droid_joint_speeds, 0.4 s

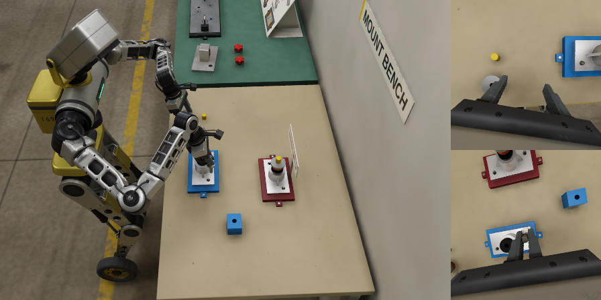R joints 66 40 -53 107 -119 103 50, 496 -180 167, 34 2 -94, 7 -100 0, 11. L joints 58 40 -66 129 -126 98 66, 385 111 89, 31 -7 -95, -21 -98 1, 74. Torso joints 430. Base. Camera 566 -1104 1319, -1 64 -76, 100 1 -1

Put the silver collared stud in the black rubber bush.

[0.23, -0.20, -0.35, 0.21, 0.13, -0.05, 0.29, 1.00, -0.25, 0.68, 0.13, 0.32, 0.04, -0.23, 0.03, 0.33, -0.001, 0.000, 0.000, 0.000]
